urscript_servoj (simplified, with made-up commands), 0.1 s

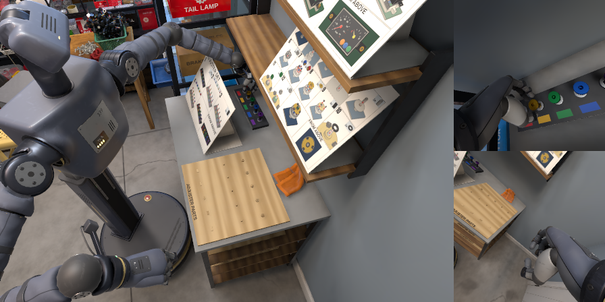R joints 37 77 -19 122 92 -74 -2, 441 -300 352, 0 0 -100, 76 65 0, 11, tips 17 28 107, 17 66 108, 6 43 74, -10 40 66, -21 39 60. L joints 11 80 -37 68 68 -39 44, 417 696 76, -10 -11 -99, -67 -73 14, 30, tips 15 -25 125, 24 -69 125, 6 -69 126, -10 -40 65, -22 -39 58. Torso joints 790. Base. Camera 661 -401 1082, -19 55 -81, 95 31 -1
right: servoj([0.6387, 1.3456, -0.3360, 2.1337, 1.6077, -1.2864, -0.0297])
right: rq_move(225)
right: set_thumb([0.017, 0.028, 0.107])
right: set_index([0.017, 0.066, 0.108])
right: set_middle([0.006, 0.043, 0.074])
right: set_ring([-0.010, 0.040, 0.066])
right: set_little([-0.021, 0.039, 0.060])
left: servoj([0.1929, 1.4019, -0.6458, 1.1947, 1.1895, -0.6868, 0.7670])
left: rq_move(176)
left: set_thumb([0.015, -0.025, 0.125])
left: set_index([0.024, -0.069, 0.125])
left: set_middle([0.006, -0.069, 0.126])
left: set_ring([-0.010, -0.040, 0.065])
left: set_little([-0.022, -0.039, 0.058])
set_torso([0.790])
set_base([0.000, 0.000, 0.0000])

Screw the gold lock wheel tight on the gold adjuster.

right: servoj([0.6398, 1.3445, -0.3365, 2.1334, 1.6071, -1.2873, -0.0293])
right: rq_move(224)
right: set_middle([0.006, 0.043, 0.073])
right: set_little([-0.021, 0.039, 0.059])
left: servoj([0.2562, 1.3451, -0.6307, 1.2129, 0.9621, -0.9270, 1.2458])
left: rq_move(177)
left: set_thumb([0.014, -0.024, 0.125])
left: set_ring([-0.010, -0.041, 0.065])
left: set_little([-0.021, -0.039, 0.059])
set_base([0.000, 0.000, -0.0001])
